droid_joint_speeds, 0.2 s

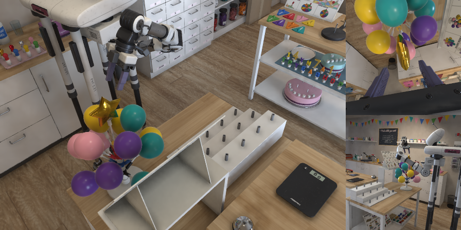R joints -13 114 55 80 59 97 15, 611 -342 1362, -8 -50 -86, 98 -18 1, 66. Torso joints 687. Base. Camera 1327 -838 2004, -48 53 -70, 77 63 -5

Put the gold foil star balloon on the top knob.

done
